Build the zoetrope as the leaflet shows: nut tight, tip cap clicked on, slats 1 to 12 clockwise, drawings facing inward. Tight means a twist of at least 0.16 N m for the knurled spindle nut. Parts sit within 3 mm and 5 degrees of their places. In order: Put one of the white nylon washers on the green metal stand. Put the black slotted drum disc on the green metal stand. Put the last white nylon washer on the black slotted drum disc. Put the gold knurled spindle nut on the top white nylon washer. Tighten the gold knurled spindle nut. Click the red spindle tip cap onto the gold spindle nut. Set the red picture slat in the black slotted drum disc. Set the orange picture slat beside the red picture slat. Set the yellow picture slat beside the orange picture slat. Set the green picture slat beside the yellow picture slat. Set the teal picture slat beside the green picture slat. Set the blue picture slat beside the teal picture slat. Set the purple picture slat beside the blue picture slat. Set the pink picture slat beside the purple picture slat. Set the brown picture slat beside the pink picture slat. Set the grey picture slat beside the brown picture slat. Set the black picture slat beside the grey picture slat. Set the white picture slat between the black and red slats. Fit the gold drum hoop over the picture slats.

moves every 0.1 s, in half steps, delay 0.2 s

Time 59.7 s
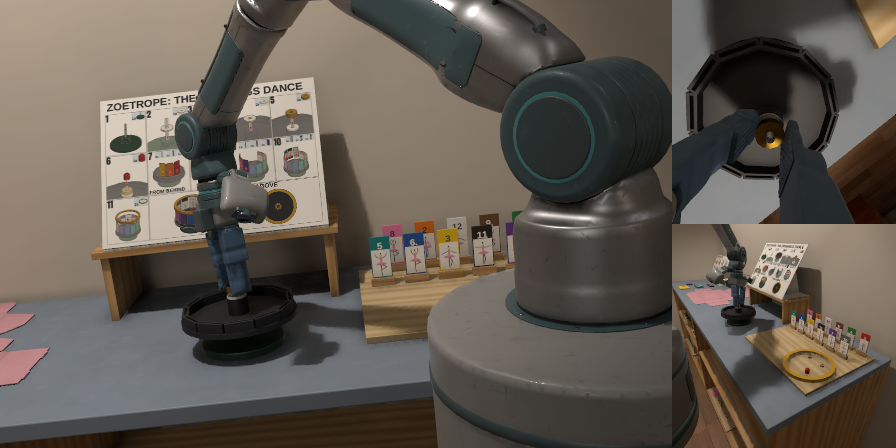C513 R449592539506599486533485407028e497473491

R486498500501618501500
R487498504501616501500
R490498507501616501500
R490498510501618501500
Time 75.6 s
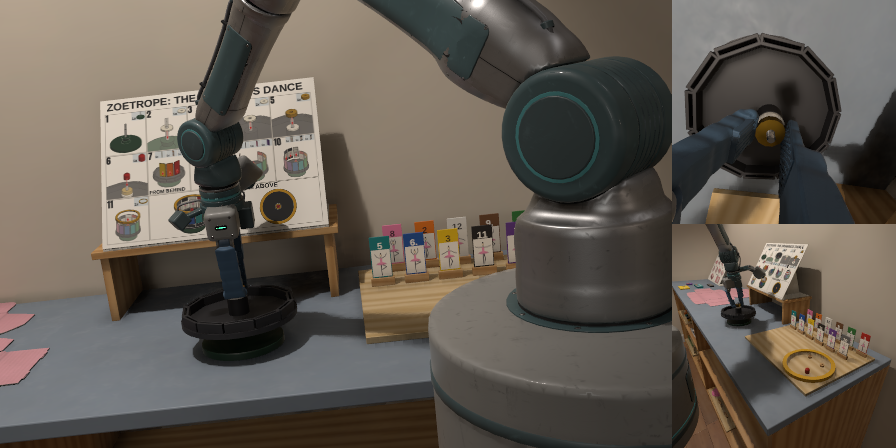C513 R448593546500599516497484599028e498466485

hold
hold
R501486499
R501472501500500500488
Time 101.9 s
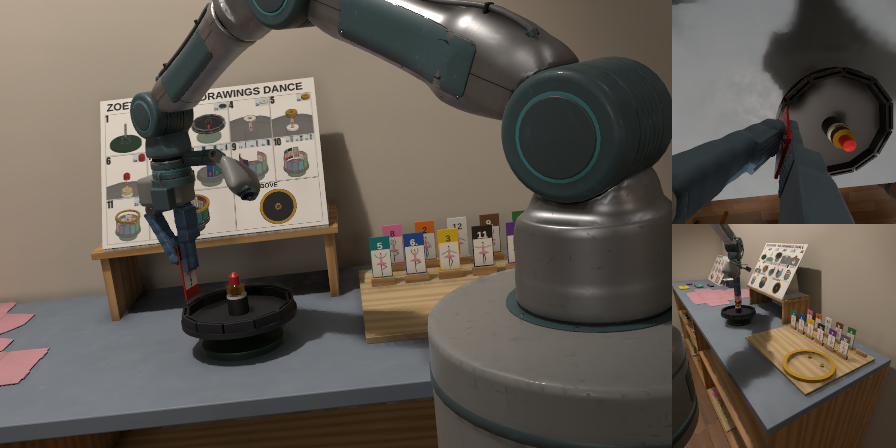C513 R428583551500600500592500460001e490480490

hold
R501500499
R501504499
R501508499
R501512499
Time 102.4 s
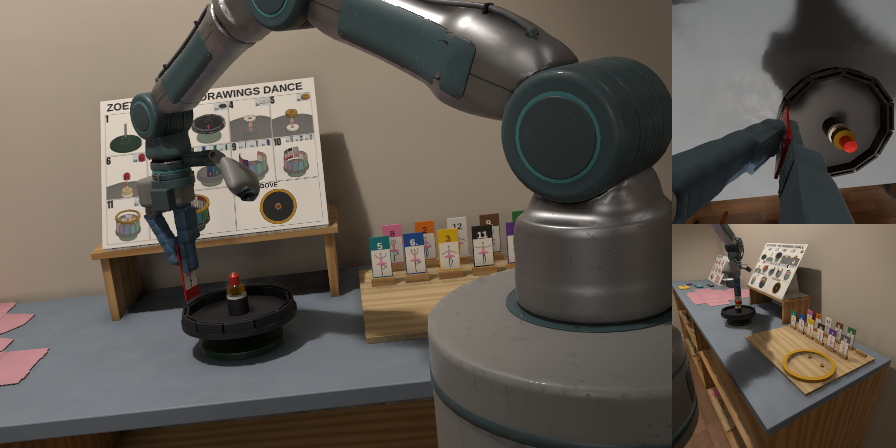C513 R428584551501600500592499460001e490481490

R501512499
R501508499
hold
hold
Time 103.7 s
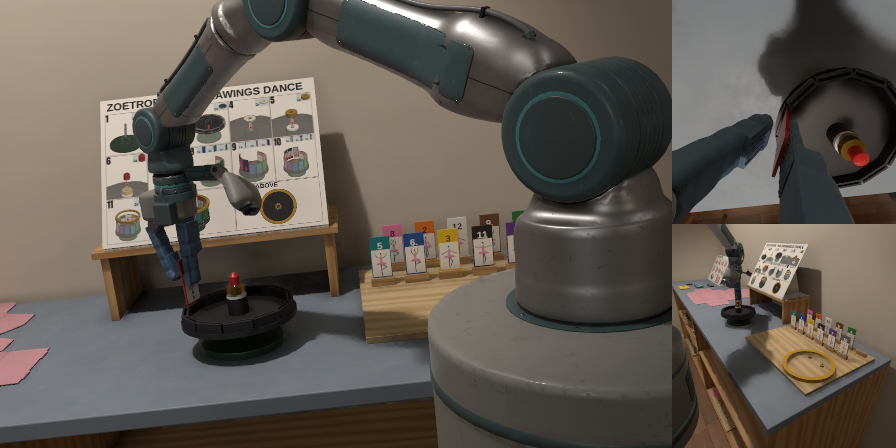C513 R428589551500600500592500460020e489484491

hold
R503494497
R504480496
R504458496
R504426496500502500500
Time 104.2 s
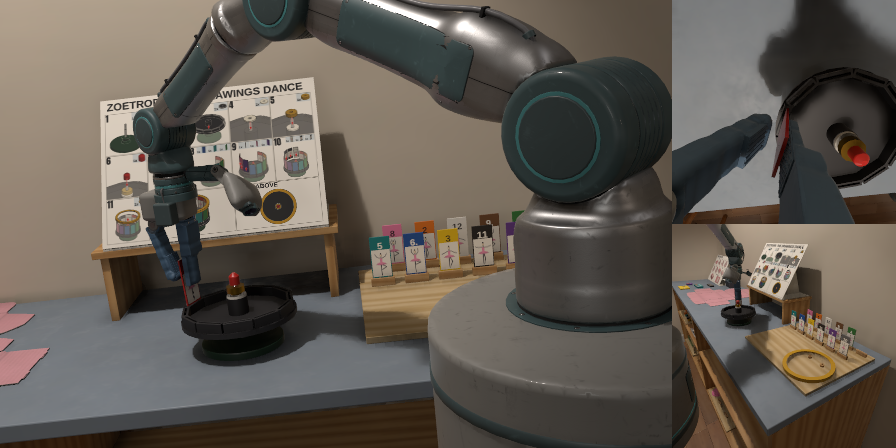C513 R428589551500600500592500460015e490483491

R510402501500506500500
R540402514500520500500
R576422531500534500500
R609460544500540500500
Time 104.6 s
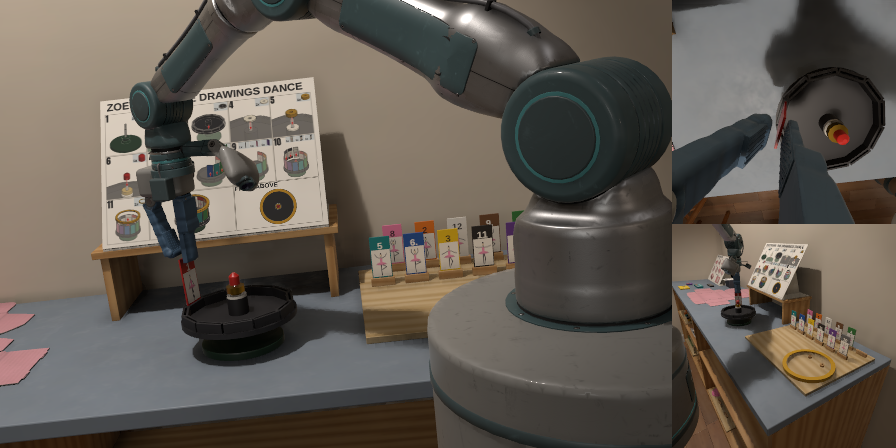C513 R429574551500600501590500457015e494473488

R626490552500538500500
R634506555499536499500
R636506554499536499500
R636506554500536500500
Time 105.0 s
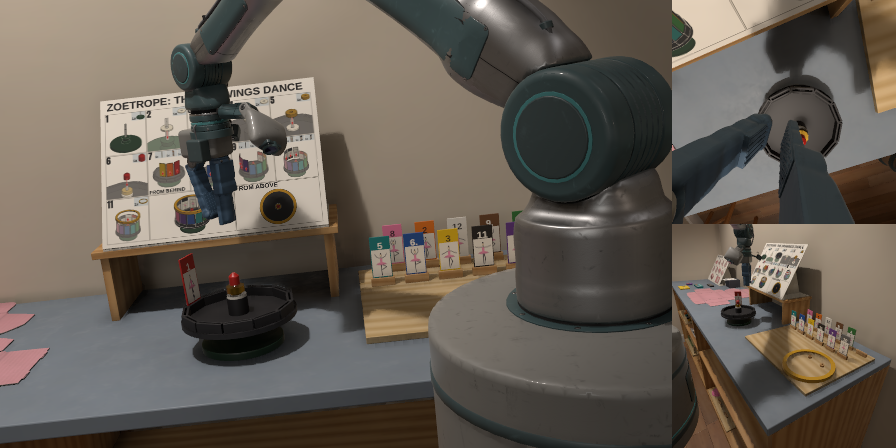C513 R452567561500600500575500434015e507465492

R636506554500536500500
R634508555501534499500
R634508555501534499500
R634508555501536499500
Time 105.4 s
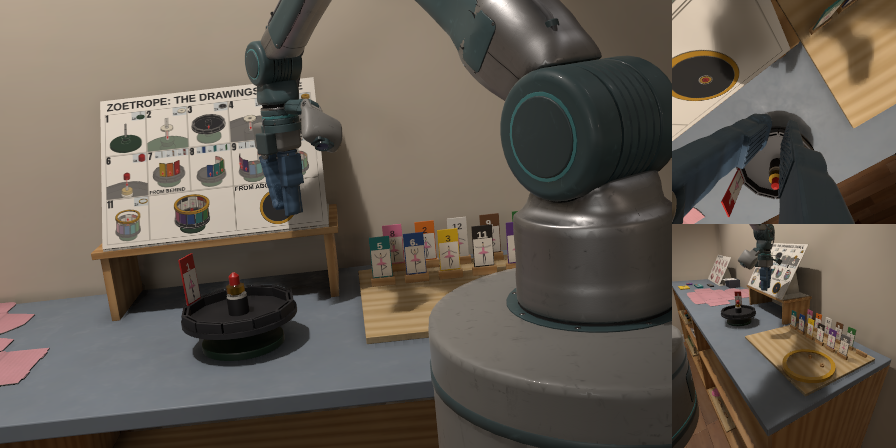C513 R479569573499600500556500417015e521463498

R634508558501536499500
R627516565500536497500
R622526571499538499500
R607536576500536500500
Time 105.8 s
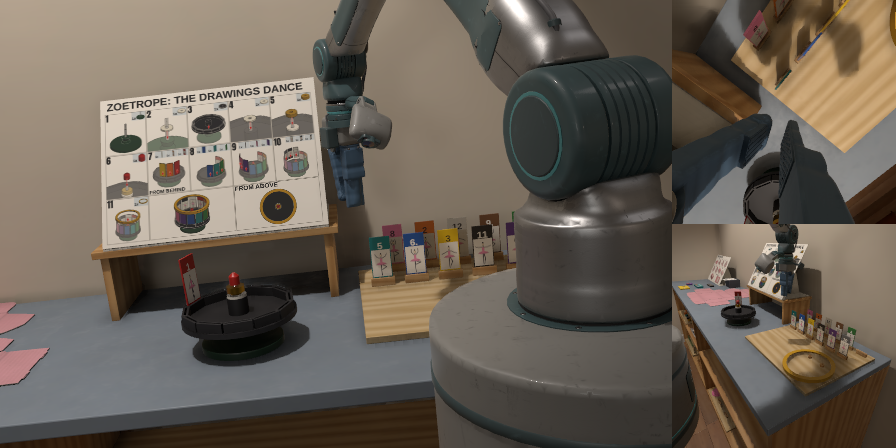C513 R507572586500600500533500406014e533466506

R595540578501534499500
R572538569501528499500
R551534557501522499500
R530524538503514500500
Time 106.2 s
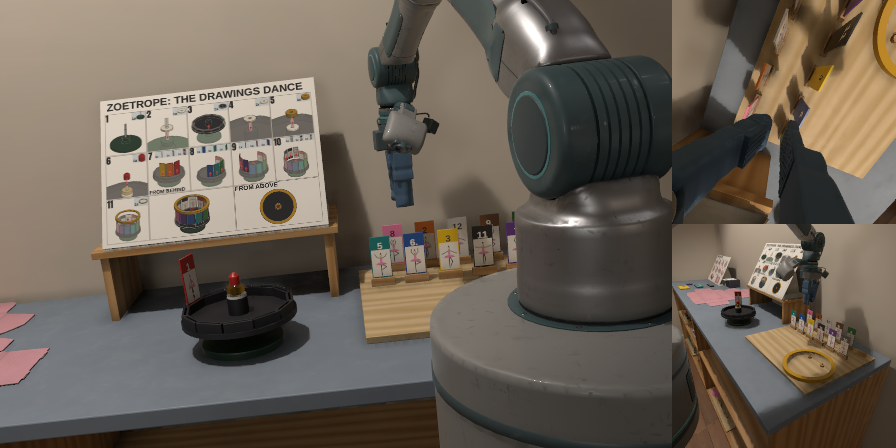C513 R528579602500600499508499400015e542481517

R517516523504508499500
R507504510503504500500
hold
R501498499
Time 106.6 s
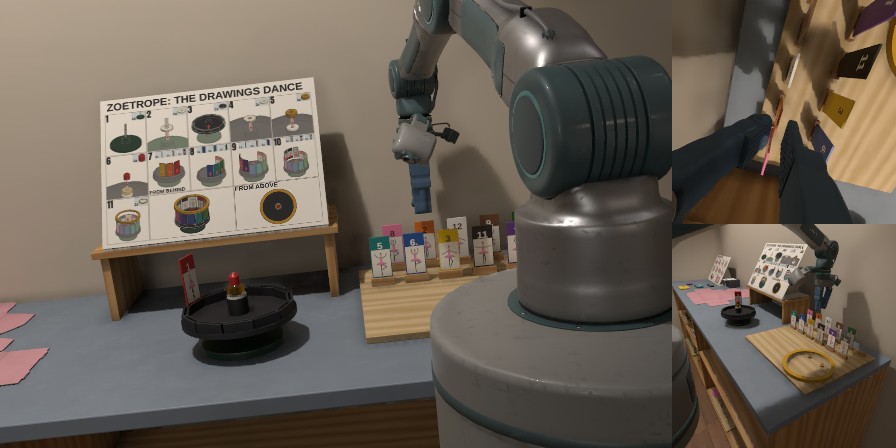C513 R534585610500600500499500400015e545489520

R501498499501500499500
hold
hold
hold
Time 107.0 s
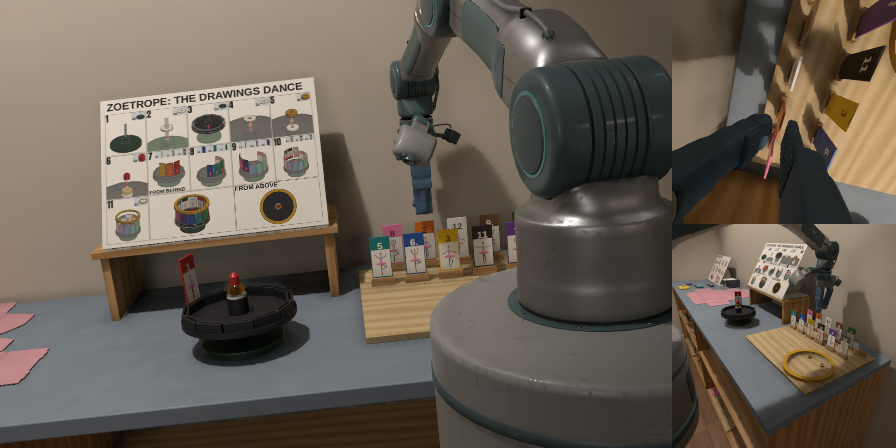C513 R534585610500600500499500400015e545489520

hold
hold
R503498497
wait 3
R500516494
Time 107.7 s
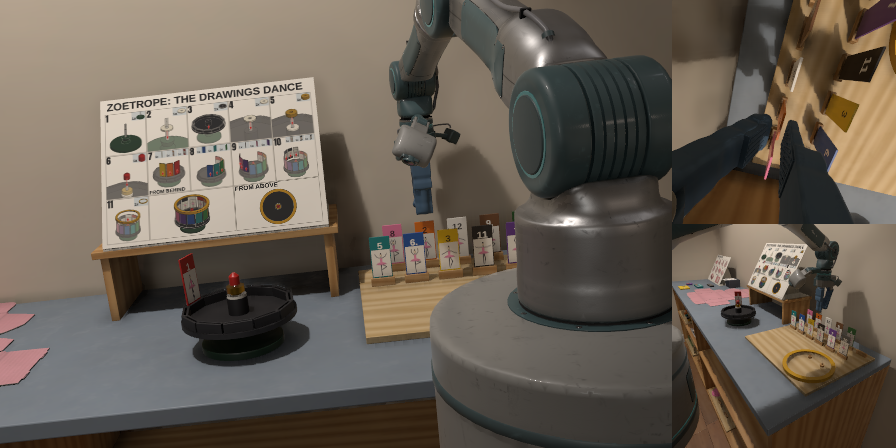C513 R534585610500600500499500400015e545489520

R499536493
R499558496
R499566501
R501556501
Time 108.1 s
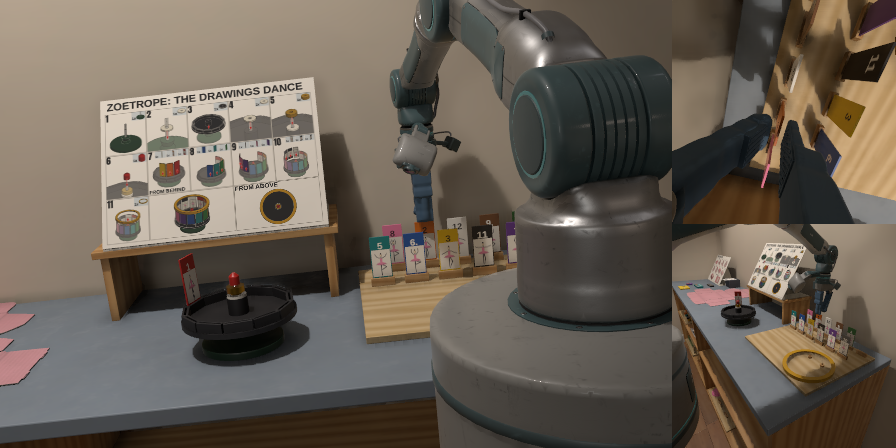C513 R534592610500600500499500400015e544492522

R501536501
R503514500
hold
hold
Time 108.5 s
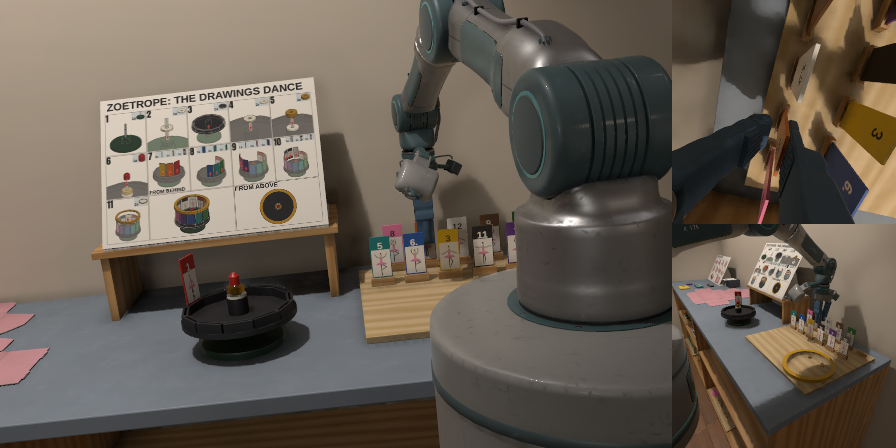C513 R534601610500600500499500400015e544498523

R500498497500500500485
hold
hold
hold
hold
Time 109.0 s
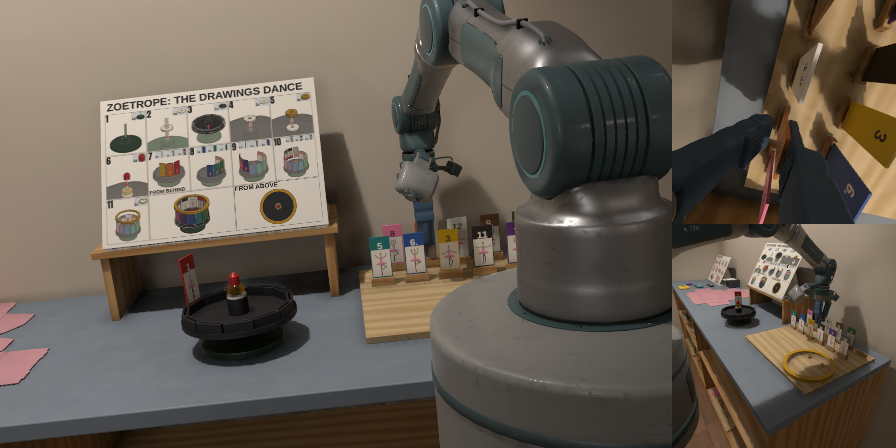C513 R534601611500600500499500400002e544498524

hold
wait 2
R501490496
R500486497
R500482497
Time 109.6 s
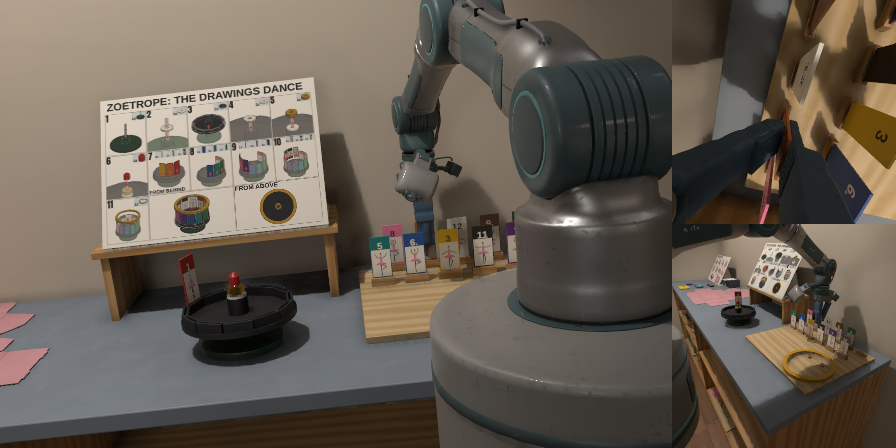C513 R534601611500600500499500400001e544498523

R500480497
R503476497
R503472497
R501460496
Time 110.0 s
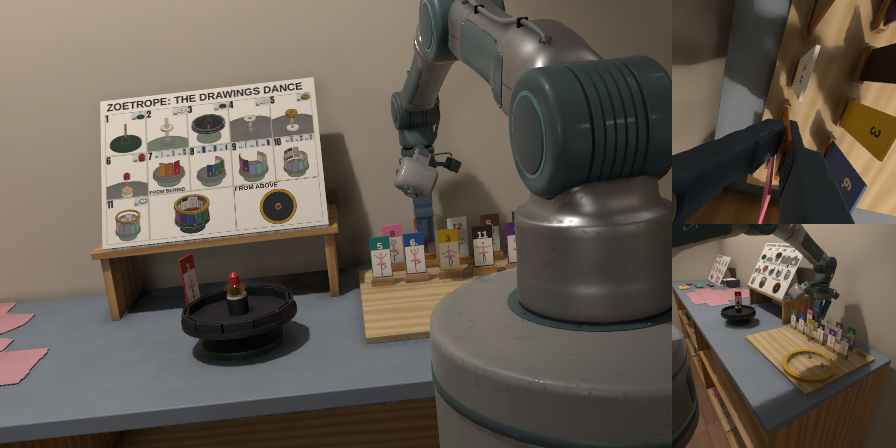C513 R533598611501600500499500400001e544496523

R500446497
R501424499
R501412499
R501418499
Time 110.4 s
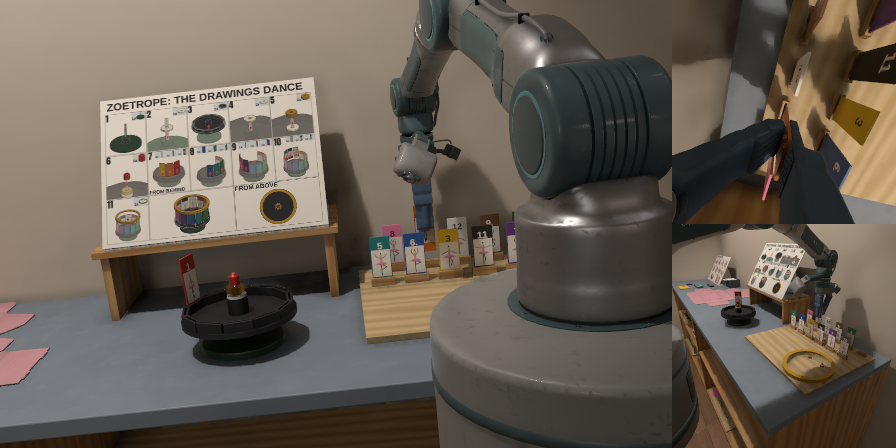C513 R534589610500600500499500400001e544491521

R500438497
R500464497
hold
hold
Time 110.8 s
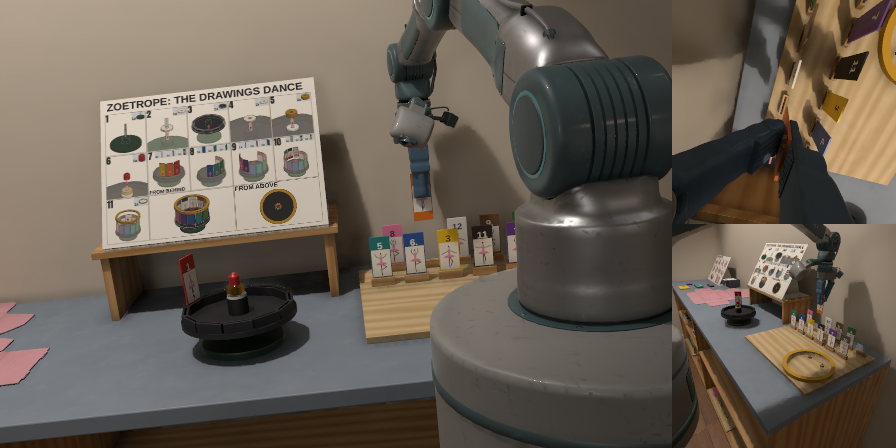C513 R534574611500600500499500400001e545485519

hold
R489492489501498501500
R473486476501494501500
R445472456500490500500
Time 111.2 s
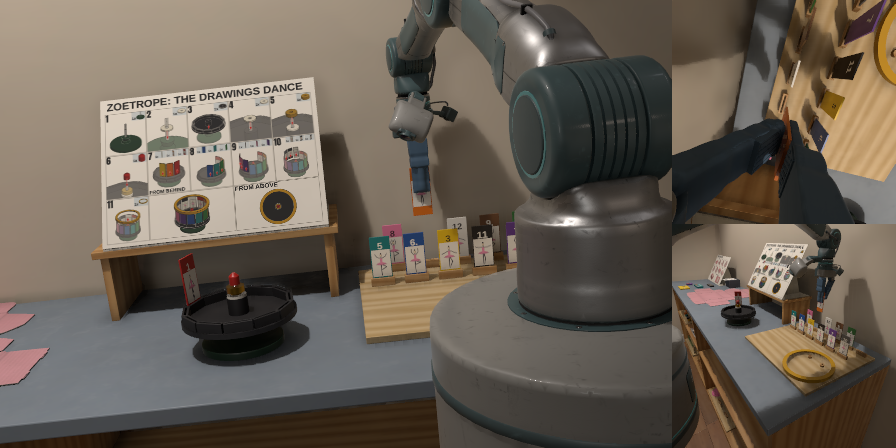C513 R533574610500600500499500400001e544484519

R421464438500486500500
R402456428500482500500
R393456424499480501500
R388458425497480500500
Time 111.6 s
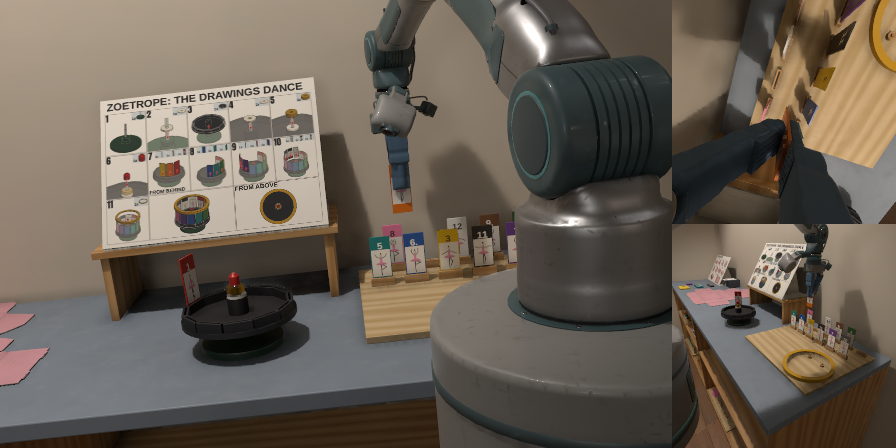C513 R518568599500600501509501400001e537471510

R387462426497482500500
R383466428499480501500
R380470431499480501500
R377472436499480501500
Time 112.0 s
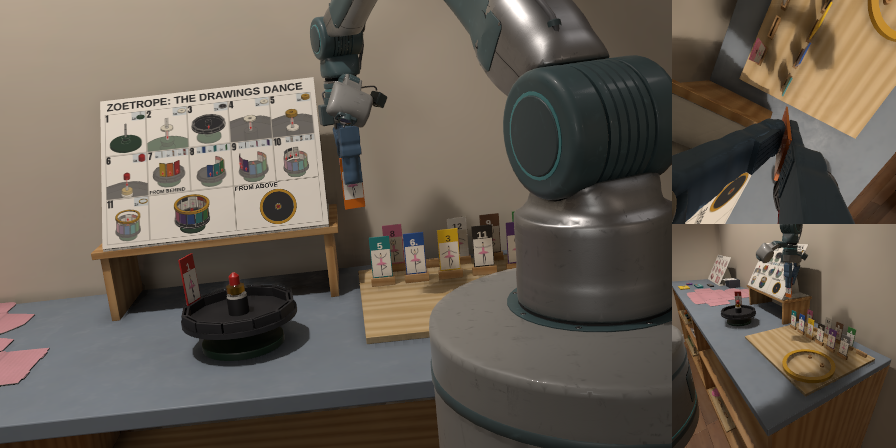C513 R494560584500600500522500403001e527462501

R377478439499480501500
R376480443499480501500
R373484446499480501500
R370488449500480500500
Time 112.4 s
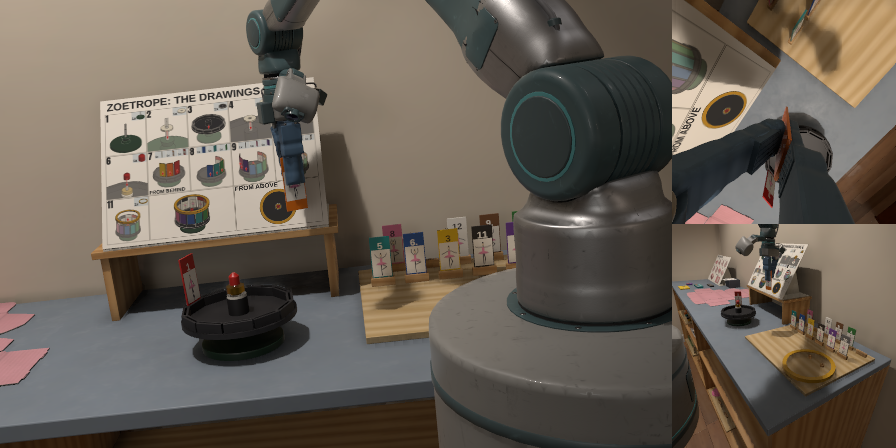C513 R469556571500600500536500407001e515461494

R371498453501480501500
R385522459500480503500
R408550467500478503500
R448582482500480503500
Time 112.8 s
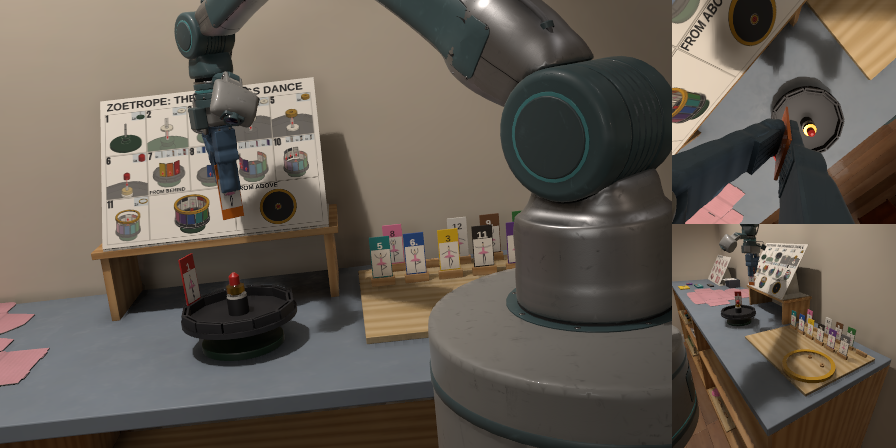C513 R442556562501600500549500413001e501469491

R480596492500484503500
R500592497500490503500
R504576499
R504552499
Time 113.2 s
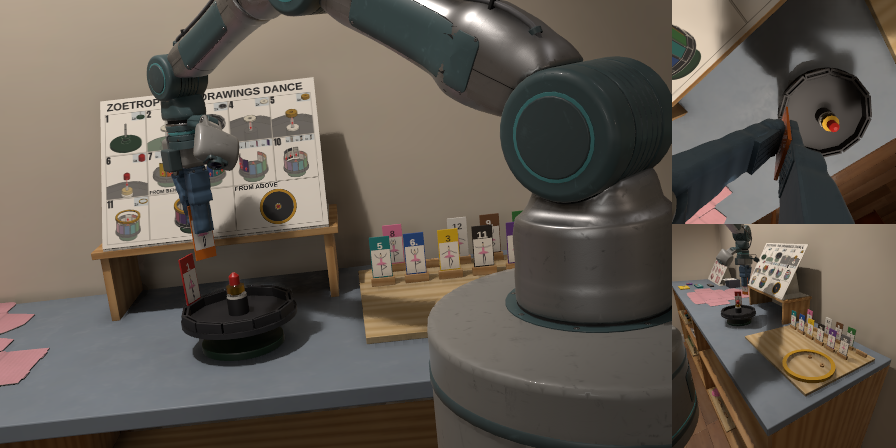C513 R435575560500600500559500419001e495478493

R503530497
R503512497
hold
hold
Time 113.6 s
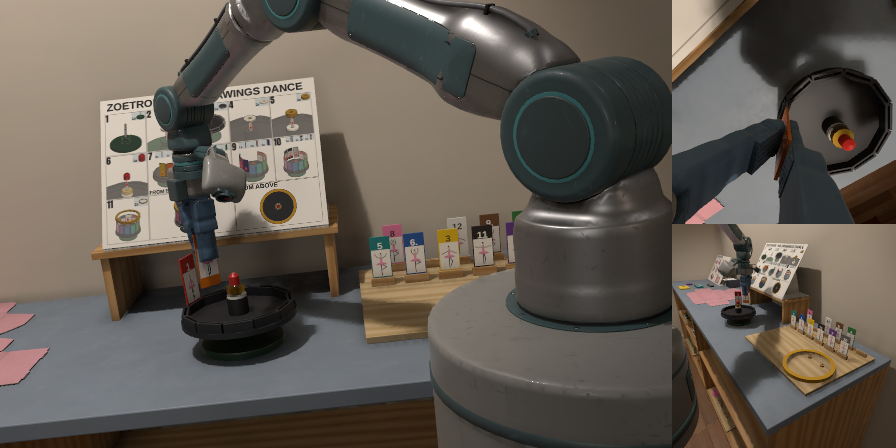C513 R435583560500600500559500419001e494482494

hold
hold
hold
R504496499
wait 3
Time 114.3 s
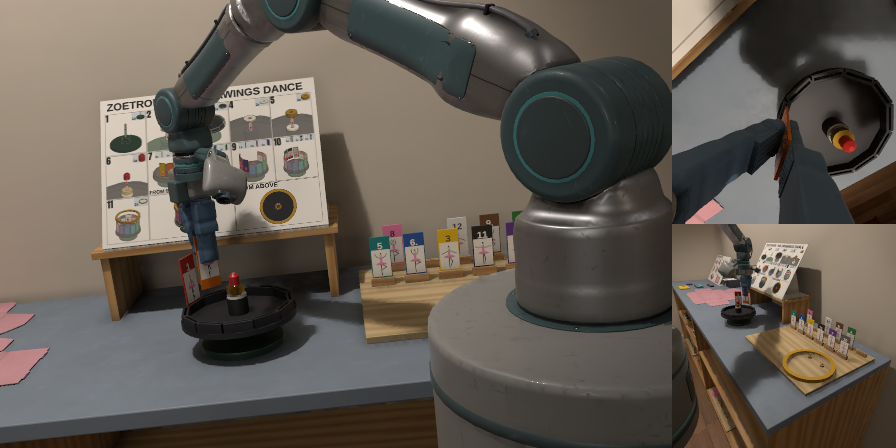C513 R435583560500600500559500419001e494482494

R503500497
R503504497500502500500
R503506497
R501508499
R501512499
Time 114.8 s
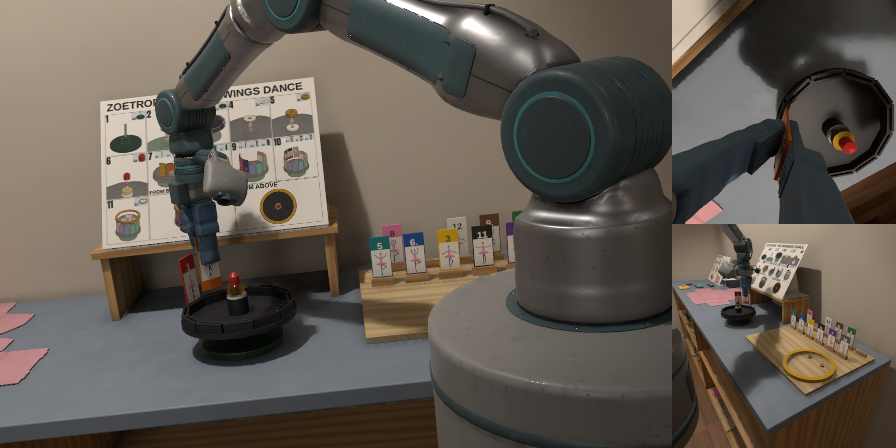C513 R435584560500600500559500419001e494482495

R503514497
R503508497
hold
hold
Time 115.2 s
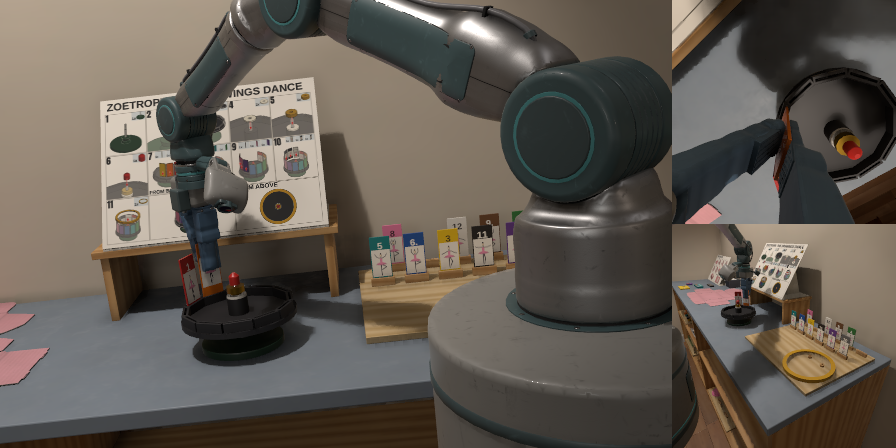C513 R435587560500600500559500419001e494483495

hold
R501502499
R501508499
R501510499
R503506497500500500514
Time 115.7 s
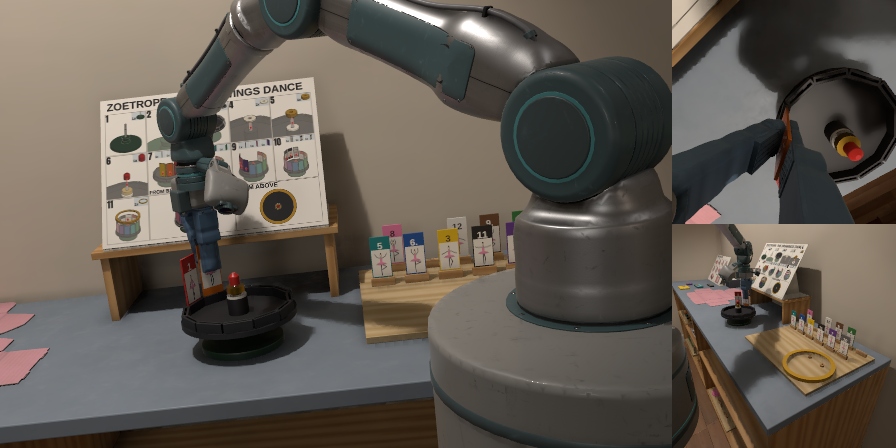C513 R435588560500600500559500419001e494484495

R503502497500500500509
hold
hold
R501492499
